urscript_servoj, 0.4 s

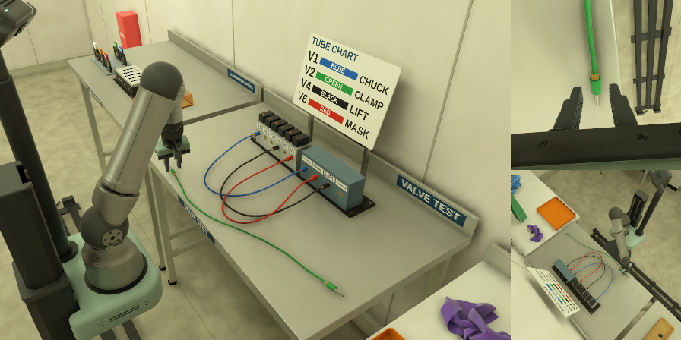R joints -2 30 48 120 -27 29 -16, 367 345 37, 3 26 -97, -99 13 0, 32. Torso joints 476. Base. Camera -93 -887 907, 45 69 -57, 83 -55 0
servoj([-0.0421, 0.5285, 0.8345, 2.0937, -0.4625, 0.5043, -0.2846])
rq_move(182)
set_torso([0.476])
set_base([0.000, 0.000, 0.0000])

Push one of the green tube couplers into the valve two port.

servoj([-0.0951, 0.5617, 0.7730, 2.1000, -0.5037, 0.4549, -0.2459])
